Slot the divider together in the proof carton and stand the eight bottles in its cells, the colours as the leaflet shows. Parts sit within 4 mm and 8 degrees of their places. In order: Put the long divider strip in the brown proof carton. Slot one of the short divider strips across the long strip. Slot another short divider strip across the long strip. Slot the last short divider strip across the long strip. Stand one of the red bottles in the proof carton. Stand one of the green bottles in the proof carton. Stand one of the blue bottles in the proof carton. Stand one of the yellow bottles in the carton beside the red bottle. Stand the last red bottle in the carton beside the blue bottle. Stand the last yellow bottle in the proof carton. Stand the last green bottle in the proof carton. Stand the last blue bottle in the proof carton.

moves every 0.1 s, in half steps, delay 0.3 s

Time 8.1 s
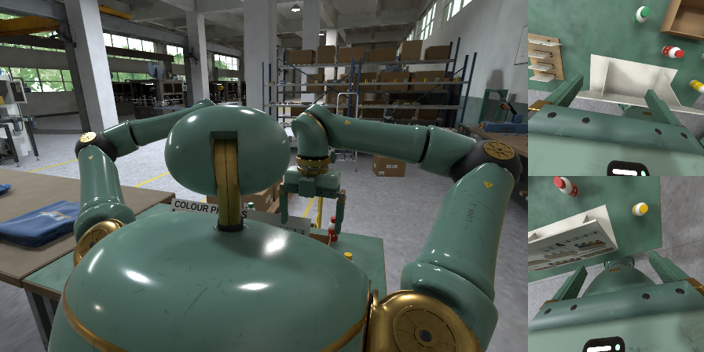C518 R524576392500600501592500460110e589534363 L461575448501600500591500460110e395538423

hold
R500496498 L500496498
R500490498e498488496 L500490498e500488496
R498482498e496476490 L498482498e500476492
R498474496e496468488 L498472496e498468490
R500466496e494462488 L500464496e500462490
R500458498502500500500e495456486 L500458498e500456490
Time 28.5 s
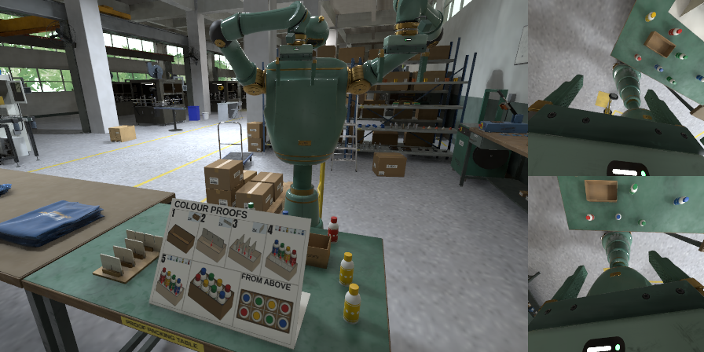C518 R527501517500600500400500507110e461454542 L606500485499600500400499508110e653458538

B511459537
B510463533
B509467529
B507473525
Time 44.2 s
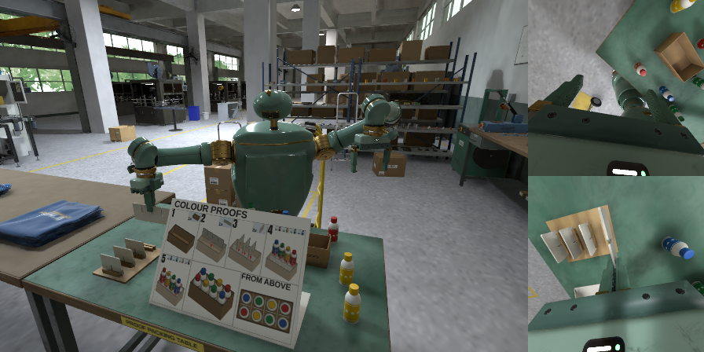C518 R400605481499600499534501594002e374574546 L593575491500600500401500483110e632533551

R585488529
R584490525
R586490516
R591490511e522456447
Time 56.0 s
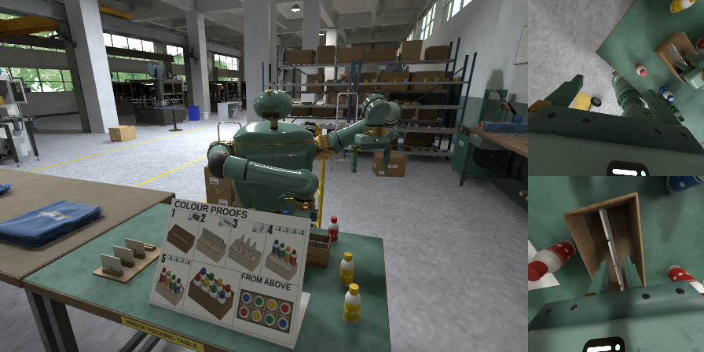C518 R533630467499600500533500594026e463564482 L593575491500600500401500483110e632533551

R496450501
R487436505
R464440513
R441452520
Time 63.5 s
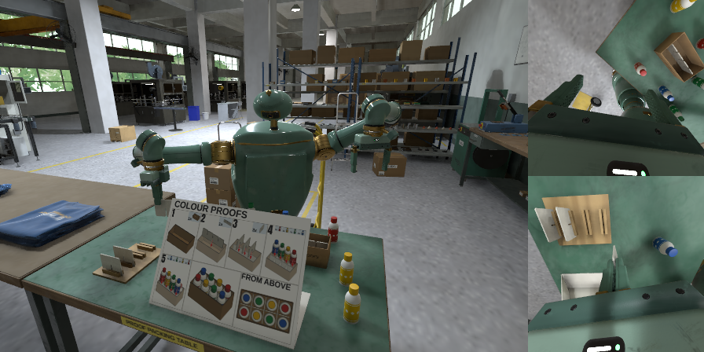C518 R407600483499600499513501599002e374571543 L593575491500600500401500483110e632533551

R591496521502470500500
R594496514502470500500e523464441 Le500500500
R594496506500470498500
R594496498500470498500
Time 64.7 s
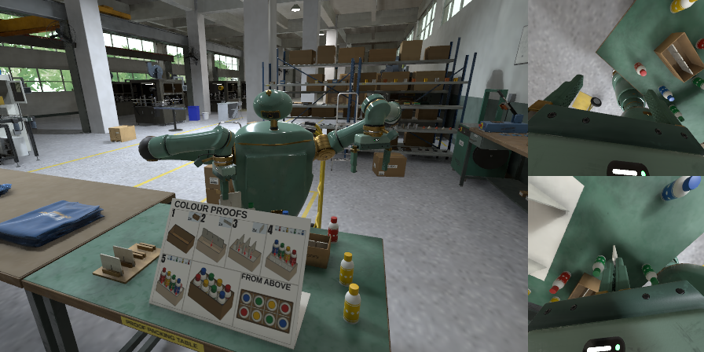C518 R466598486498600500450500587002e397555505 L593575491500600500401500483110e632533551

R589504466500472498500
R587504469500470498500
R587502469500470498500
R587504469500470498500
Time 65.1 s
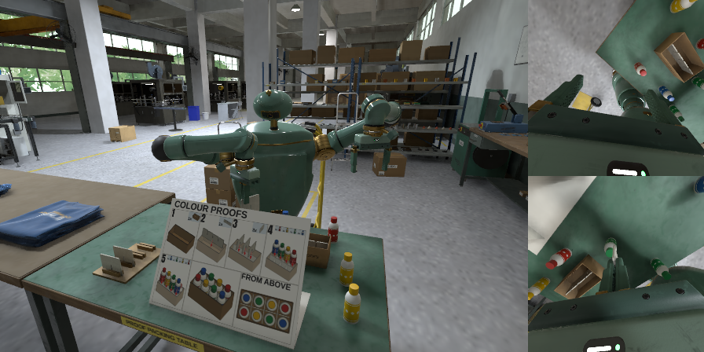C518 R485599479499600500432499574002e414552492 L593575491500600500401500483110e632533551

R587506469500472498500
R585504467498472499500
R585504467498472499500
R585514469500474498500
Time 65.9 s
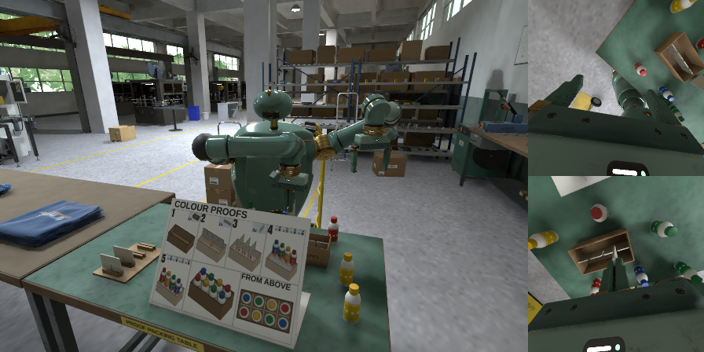C518 R522602465499600500408499539002e452550484 L593575491500600500401500483110e632533551

R508536498
R502518500
hold
hold
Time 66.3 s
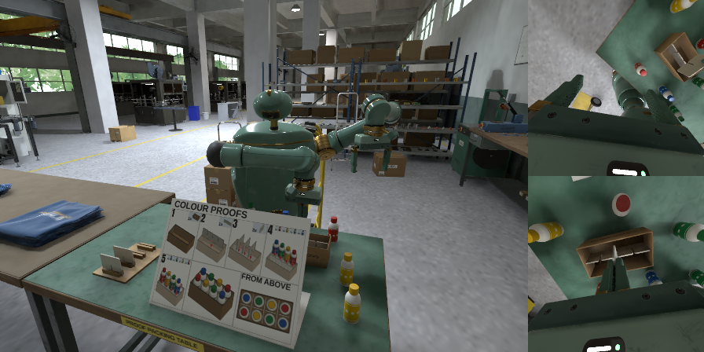C518 R531612462499600500406500533002e462556483 L593575491500600500401500483110e632533551

hold
R498502500
R498506499501500498500
R498508499
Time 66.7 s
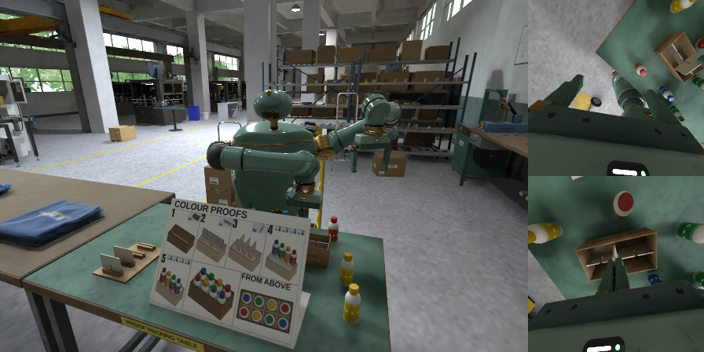C518 R531615462500600499406500533002e462557483 L593575491500600500401500483110e632533551

R500508500
R500508500
R500506500
hold
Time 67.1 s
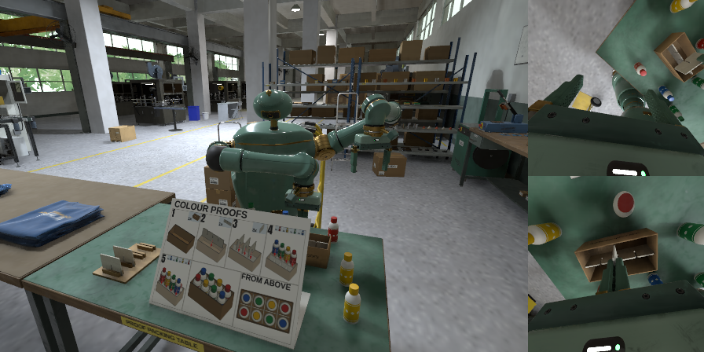C518 R531616461501600500406501533002e461559482 L593575491500600500401500483110e632533551

R500500502
hold
hold
hold
R499500502
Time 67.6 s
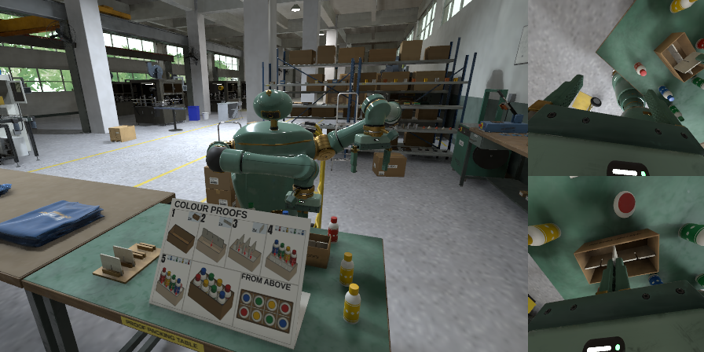C518 R531618461501600500406501533002e461559482 L593575491500600500401500483110e632533551

R499502502
R498504500
R498504500
R498504500
R500504500
R500506500
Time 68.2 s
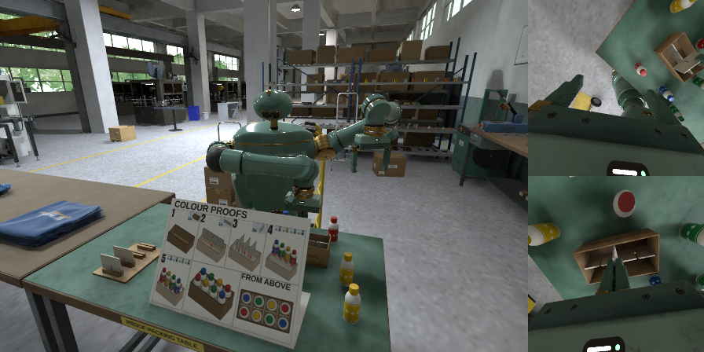C518 R531618461501600500406501533002e461560482 L593575491500600500401500483110e632533551

R499506502
R499506502
R499508502
R500508502
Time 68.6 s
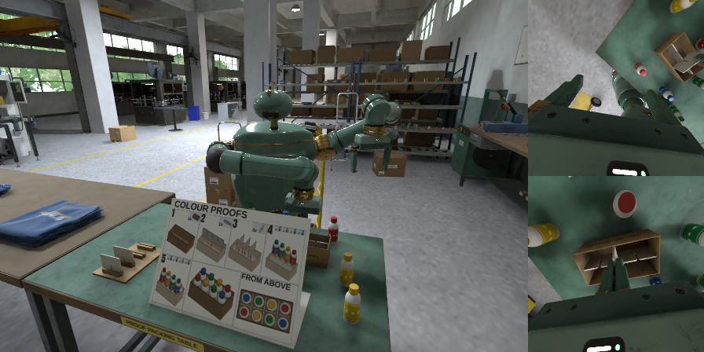C518 R531619461501600500406501533002e461560482 L593575491500600500401500483110e632533551

R500506500
R500508500
R500508502
R500506502
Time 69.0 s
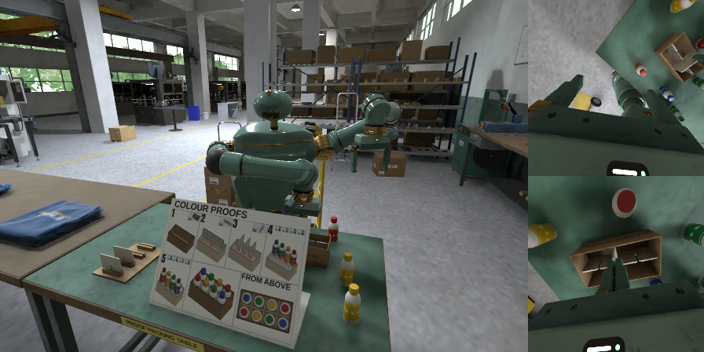C518 R531621461501600500406501533002e461562482 L593575491500600500401500483110e632533551

R500506502
R500508502
R500508500
R500506500
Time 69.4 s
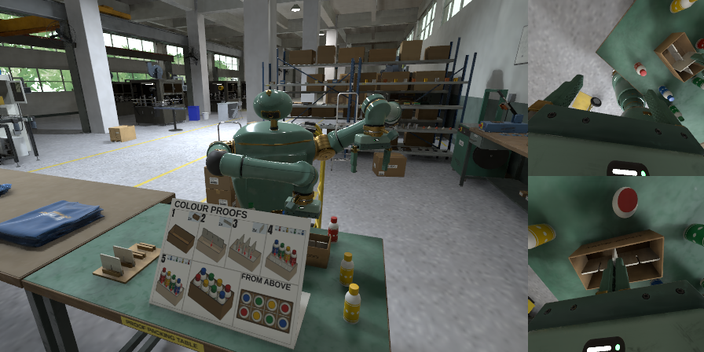C518 R531623461501600500406501533002e461563482 L593575491500600500401500483110e632533551

R500506500
R498506500
R498506500
R498506500
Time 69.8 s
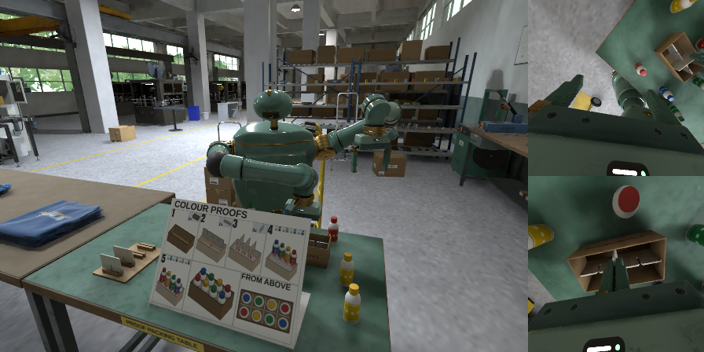C518 R531625461501600500406501533002e461564482 L593575491500600500401500483110e632533551

R500508502
R500508502
R500506502
R498506500
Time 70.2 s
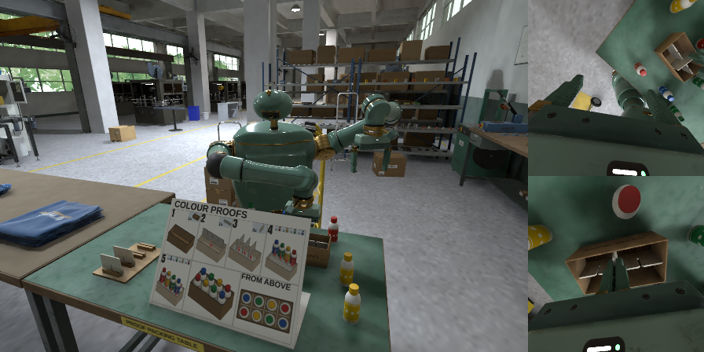C518 R531627461501600500406501533002e461565481 L593575491500600500401500483110e632533551

R498506500
R498508500
R498508500
R498506500
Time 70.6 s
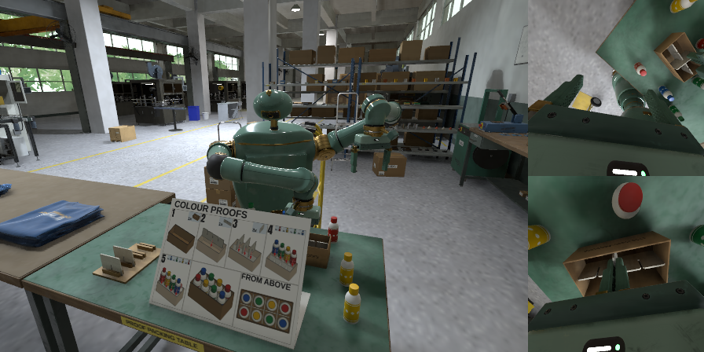C518 R531628461501600500406501533002e461566481 L593575491500600500401500483110e632533551

R500506502
R500508502
R500508502
R500506500
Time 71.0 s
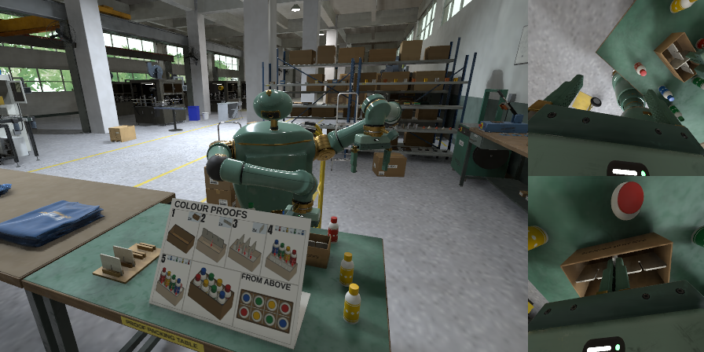C518 R530630461501600500406501533002e461567481 L593575491500600500401500483110e632533551

R500506500
R499504502
R499504502
hold
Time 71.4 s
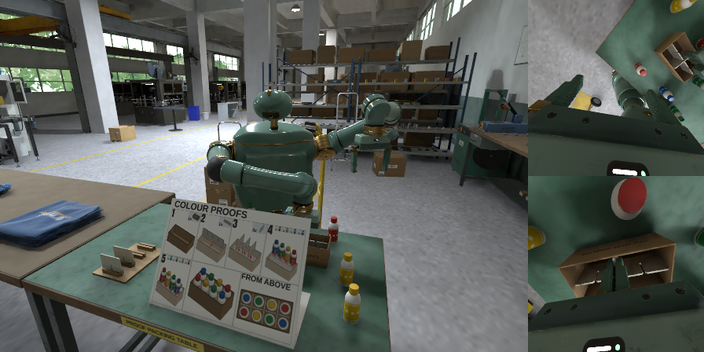C518 R531632461501600500406501533002e461568481 L593575491500600500401500483110e632533551

R500502498
hold
R500502502
hold
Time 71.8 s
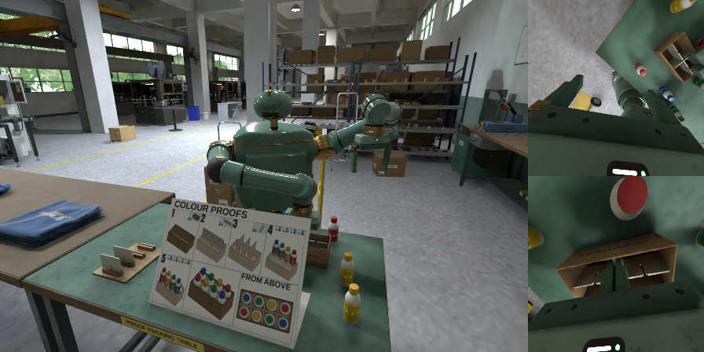C518 R531633461501600500406501533002e461568481 L593575491500600500401500483110e632533551

hold
R500500500
hold
hold
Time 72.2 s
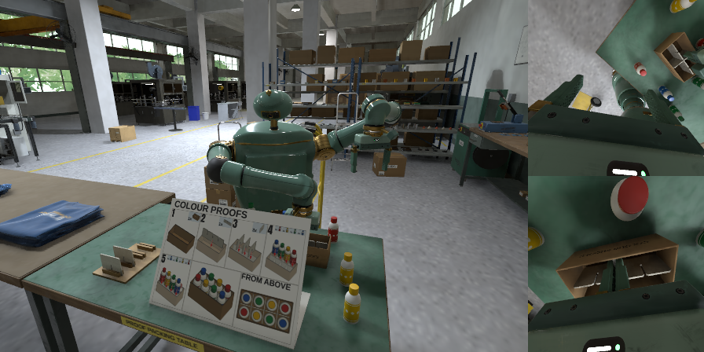C518 R531633461501600500406501533002e461569481 L593575491500600500401500483110e632533551

hold
hold
hold
R500500502500500500516
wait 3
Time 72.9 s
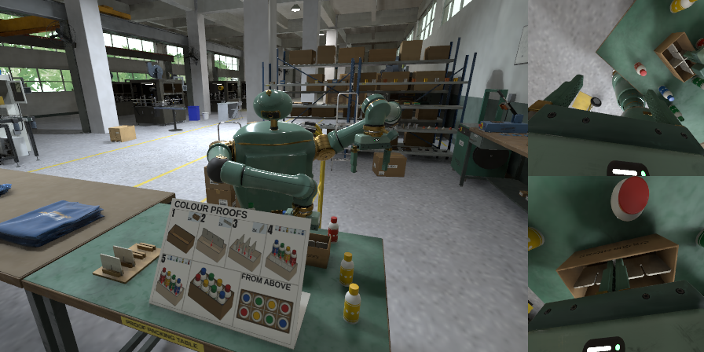C518 R531633461501600500406501533005e461568481 L593575491500600500401500483110e632533551

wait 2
R500488500500500500504
R500474502500500500508
R500462502
R500456500
R500458500
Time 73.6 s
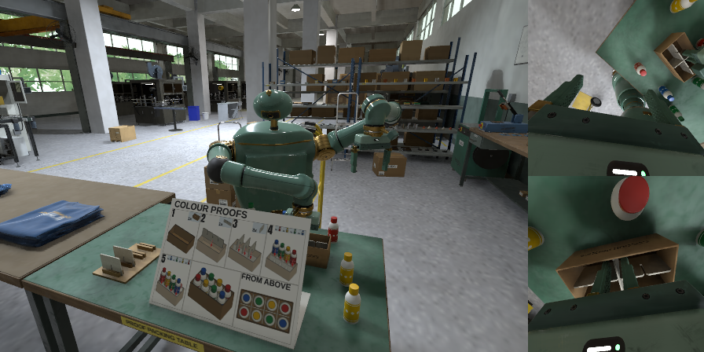C518 R531632461501600500406501533022e461568481 L593575491500600500401500483110e632533551

R499460502500502500500
R497448505500504500500
R489434507500508500500
R466436514500516502500
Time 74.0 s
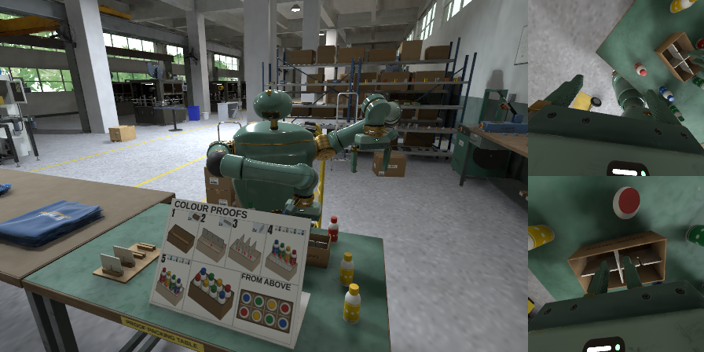C518 R531624461501600500406501533026e461563482 L593575491500600500401500483110e632533551

R444446522500524502500
R429468529500526500500
R420486536500526500500
R414496537502528500500
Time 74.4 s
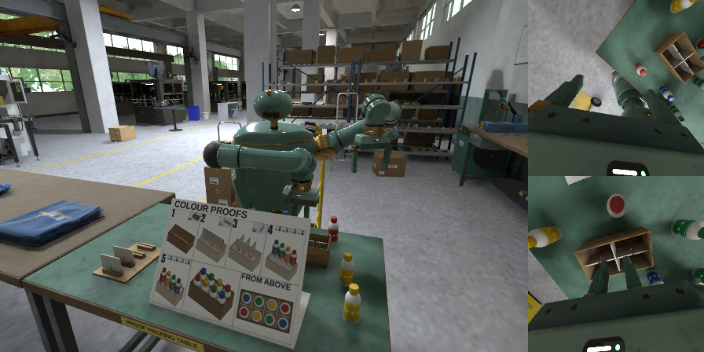C518 R527611463500600500408501540026e457555483 L593575491500600500401500483110e632533551

R410498536502528501500
R408498537502526501500e412508519
R410498538500526502500e413516523
R410500538500528502500e413510531
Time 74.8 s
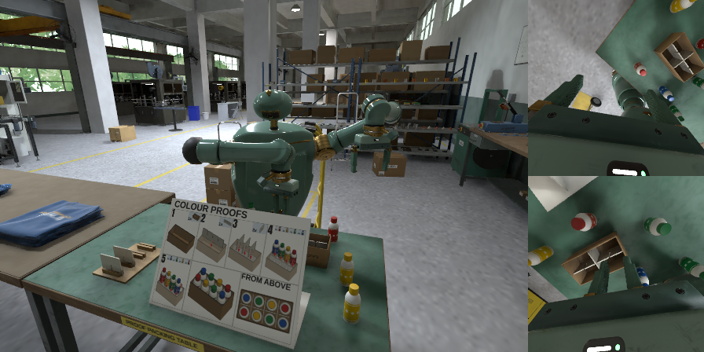C518 R511607469501600499418501557026e439552484 L593575491500600500401500483110e632533551

R408500538502528501500e411506540
R408498538502526501500
R408498537502526501500
R408498537500526502500
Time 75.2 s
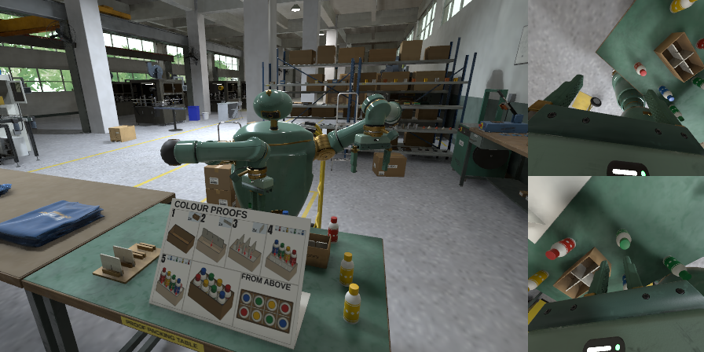C518 R491606477500600499432501573026e419555489 L593575491500600500401500483110e632533551

R408498538500526502500
R407498541502528501500
R408498538502528500500
R407496531500526502500
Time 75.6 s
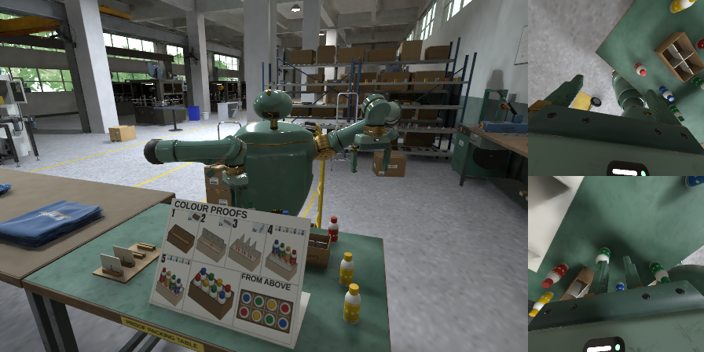C518 R471606485500600499447501585026e400557501 L593575491500600500401500483110e632533551

R404496521500526502500
R405500508500528502500
R405506498502528501500
R405506490502526501500
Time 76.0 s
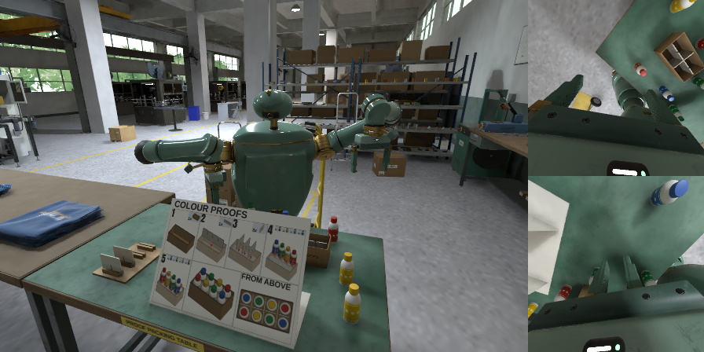C518 R451605493500600499465501594026e384561519 L593575491500600500401500483110e632533551

R404504484500526502500
R405504473499526502500
R411506464500526502500
R417506456501528504500
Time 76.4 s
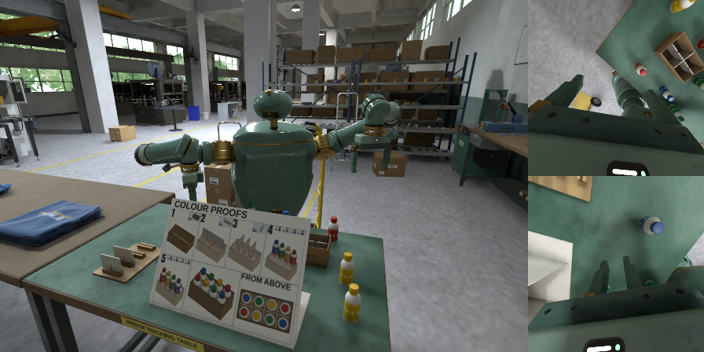C518 R430606492501600500485500599026e376569537 L593575491500600500401500483110e632533551

R423508453501528504500
R426508448500526502500
R425508444499526502500
R422510443499526502500
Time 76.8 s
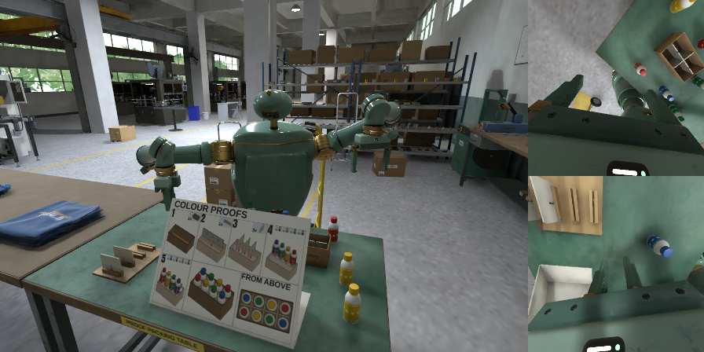C518 R411607485500600500506500600026e374572544 L593575491500600500401500483110e632533551

R422510443499526502500
R422512441499518502500
R426520442499510502500
R434540448
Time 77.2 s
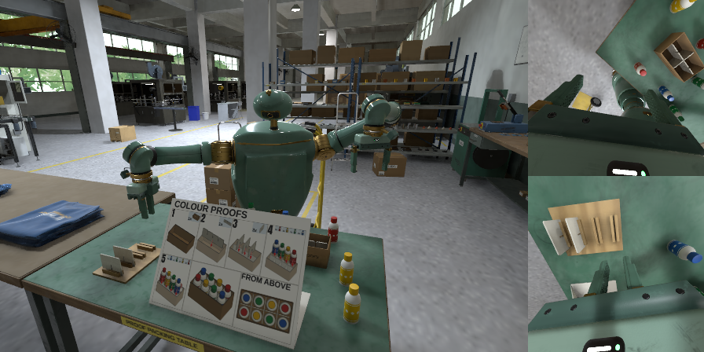C518 R395609473500600501525499597026e375571540 L593575491500600500401500483110e632533551

R447558457
R464570472
R482570486e502506489
R493554496e501502496
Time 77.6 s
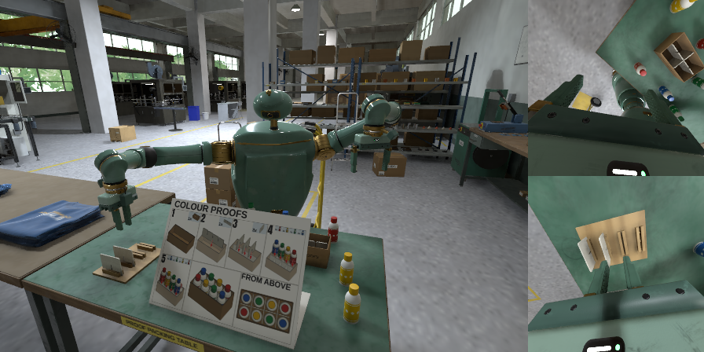C518 R380614461500600501534499594026e377569532 L593575491500600500401500483110e632533551

R498538499498500500497
R499528502
R497518503498500500497
R499512502
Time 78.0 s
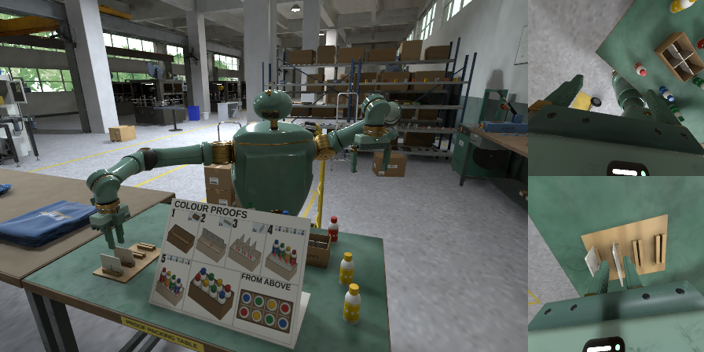C518 R375628456500600501534500594026e379570528 L593575491500600500401500483110e632533551

R500506500500500502497
R502502500
R500500500500500500500
hold
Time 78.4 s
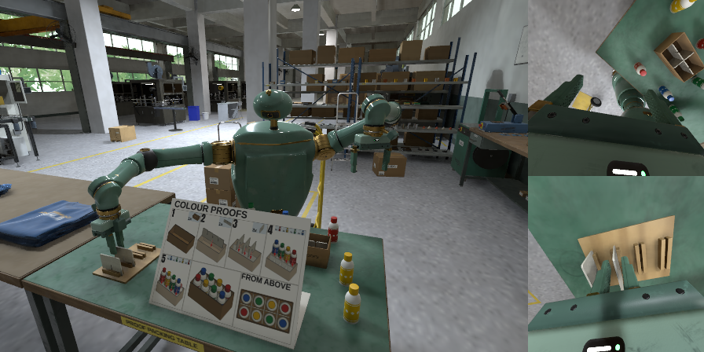C518 R375633457500600500534500594020e378571529 L593575491500600500401500483110e632533551

hold
R501500504
R503500503500500500497
R503498503
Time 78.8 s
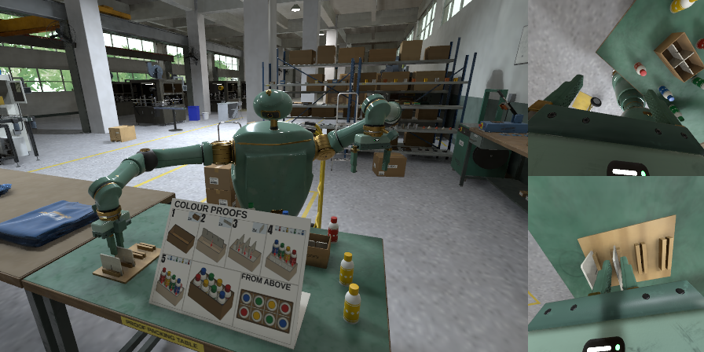C518 R375633456499600500534500594017e379571528 L593575491500600500401500483110e632533551

R500498502500500500497
hold
R500500500500500500497
hold
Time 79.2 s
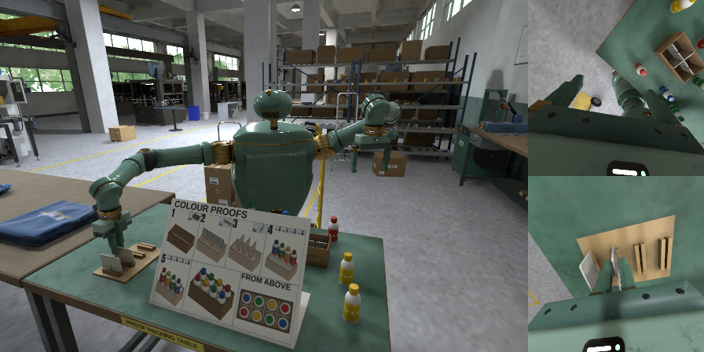C518 R375633457499600500534500594014e378571529 L593575491500600500401500483110e632533551

R500498502500500500497
R500498502
hold
hold
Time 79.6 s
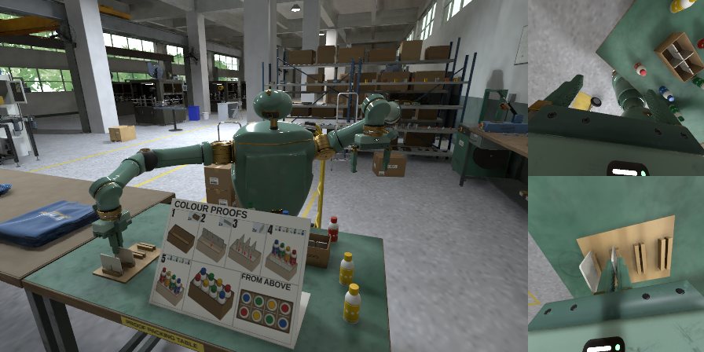C518 R375633457499600500534500594006e378571529 L593575491500600500401500483110e632533551

R500486502
R500468502
R502448501
R504434501
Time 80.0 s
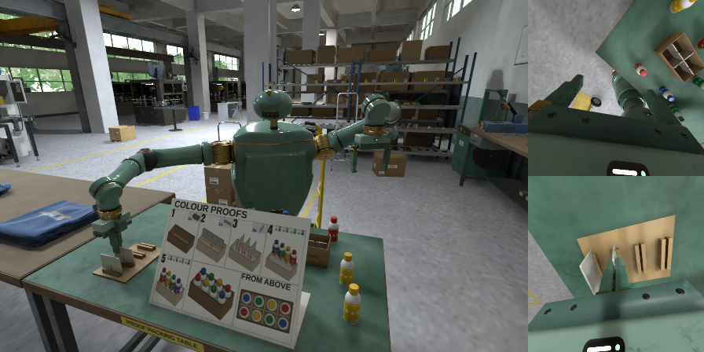C518 R375633457499600500534500594002e378571529 L593575491500600500401500483110e632533551

R507422502
R513418509
R526420524
R543428541
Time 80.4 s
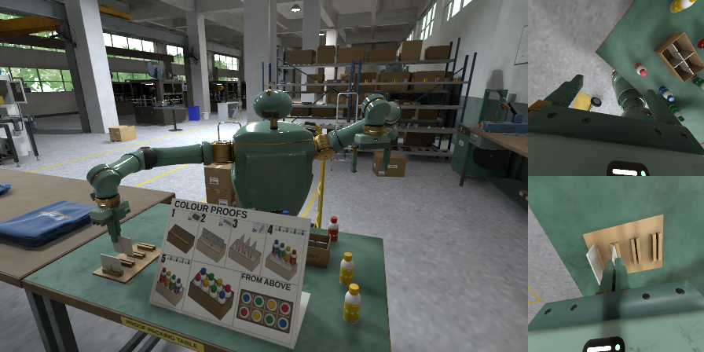C518 R376620457499600500534500594002e378570529 L593575491500600500401500483110e632533551

R558450552502492500500
R567474558502484500500
R570486561502480500500
R571488563502476500500
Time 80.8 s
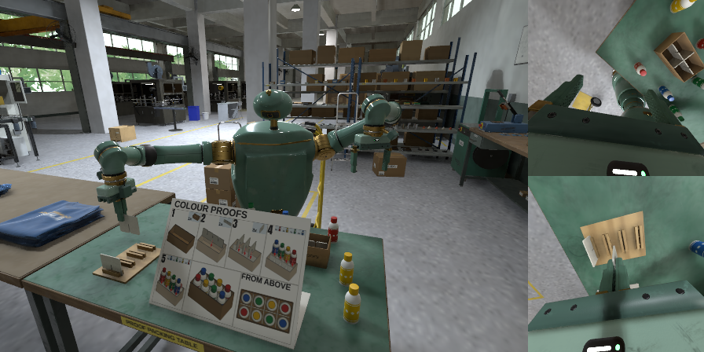C518 R383604463499600499534501594002e377568533 L593575491500600500401500483110e632533551

R571490565501474498500
R571490565501474498500
R572492561502474500500
R575492554502474500500
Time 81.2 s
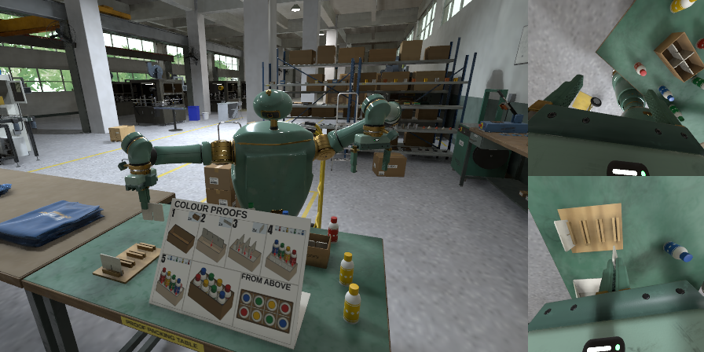C518 R398601477499600500518501598002e375570540 L593575491500600500401500483110e632533551

R583492548501474498500
R588492543501474498500
R592494533501474498500
R594498523501474498500
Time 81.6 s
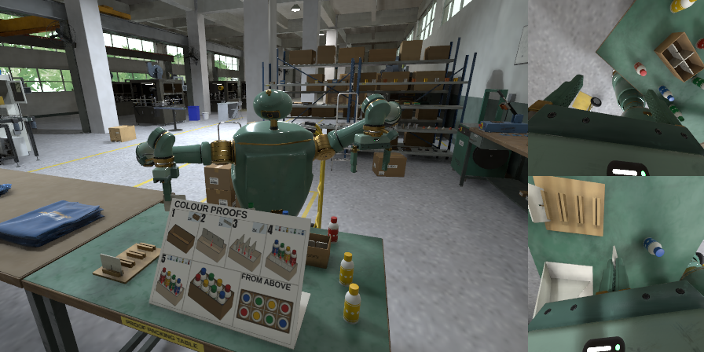C518 R414599489499600499498501600002e374571544 L593575491500600500401500483110e632533551

R594502512502474500500e522464437 Le500502500
R591504503502474500500
R593500492501474498500
R593500484501476496500
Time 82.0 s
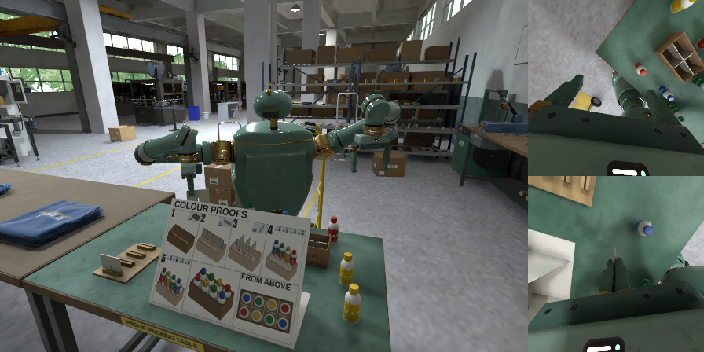C518 R434598495499600499479500598002e376567535 L593575491500600500401500483110e632533551

R591502476499476496500
R590504470500474498500
R589502466500474498500
R589500466501474498500
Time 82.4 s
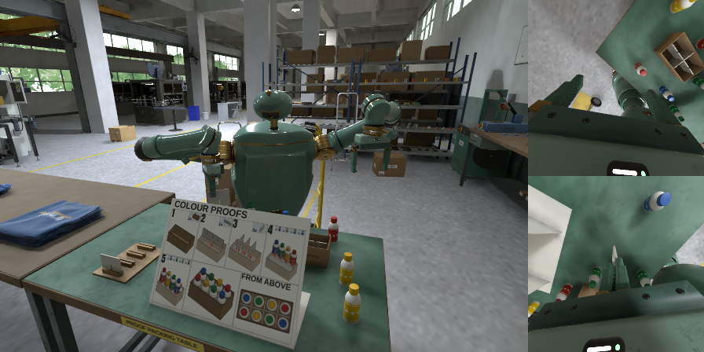C518 R453598493499600500461500592002e385558518 L593575491500600500401500483110e632533551

R589502466501474498500
R589504466500474498500
R591504466497474497500
R591502466500474498500
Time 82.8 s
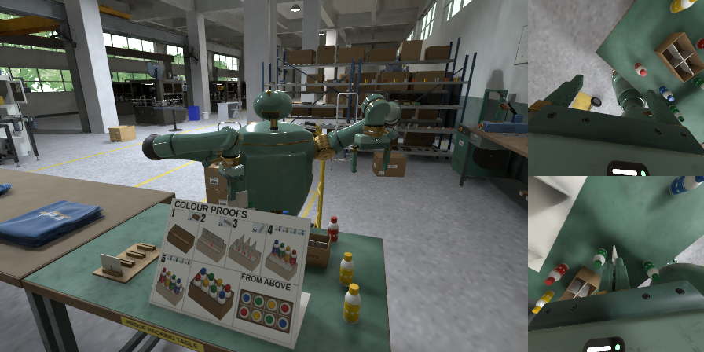C518 R472599486499600500444499583002e400553502 L593575491500600500401500483110e632533551

R593500467500474498500
R593500469500474498500
R595502467500474498500
R592502463500474498500
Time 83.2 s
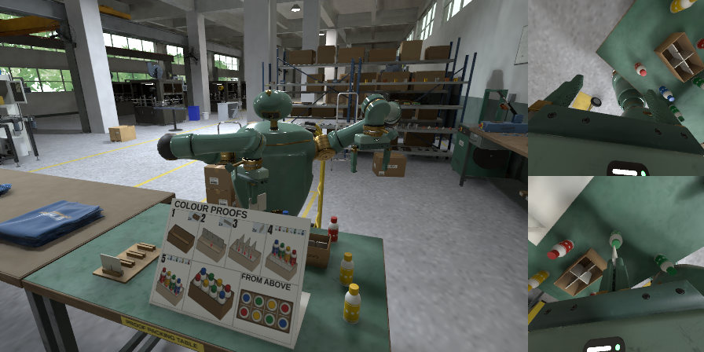C518 R492599478499600500429499570002e418550491 L593575491500600500401500483110e632533551

R588504464498474499500
R585508467498474499500
R587508467499474496500
R589506466499476496500
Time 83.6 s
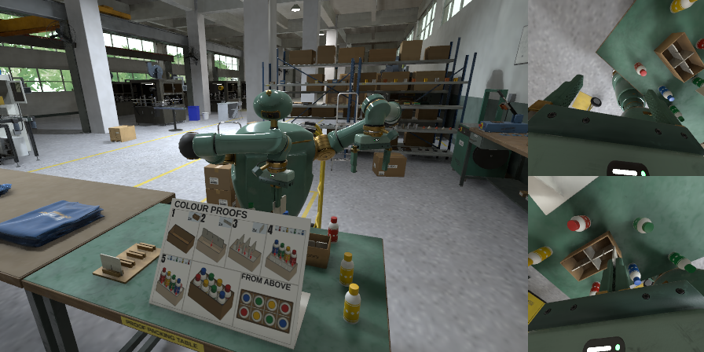C518 R512599471499600500417499555002e439548485 L593575491500600500401500483110e632533551

R587516467500478498500
R581530468498484499500
R558548476498490499500
R531562484
